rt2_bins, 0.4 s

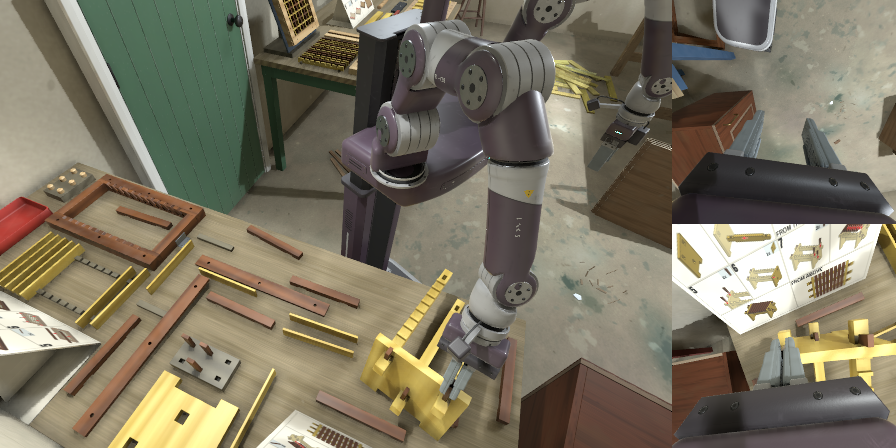R 417 -422 214, 16 -44 -88, -97 -22 -7, 7. L 334 330 272, 0 0 -100, 1 100 0, 54. Base. Camera 418 -701 845, -49 45 -75, 66 75 2

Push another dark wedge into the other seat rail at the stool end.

0 132 129 124 126 140 125 255 128 128 128 128 128 128 108 128 128 128
